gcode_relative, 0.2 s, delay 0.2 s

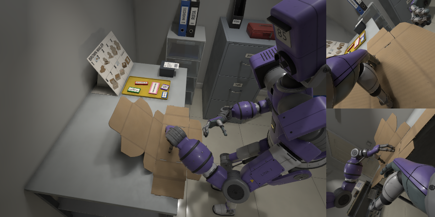R 264 -35 24, -7 99 9, 100 7 0, 86, tips 15 -4 125, 21 97 125, 4 97 125, -13 98 122. L 512 48 14, 15 -2 -99, -5 100 -2, 96, tips 14 13 123, 21 -105 124, 4 -106 125, -13 -107 122. Base. Camera 519 595 805, 6 -70 -71, -99 -12 4

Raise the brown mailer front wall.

T1 G91 G1 X24.1 Y18.8 Z-2.9 A-1.0 B0.0 C0.9 S86.1
T2 G91 G1 X0.3 Y-0.4 Z0.1 A0.0 B0.0 C0.0 S95.9
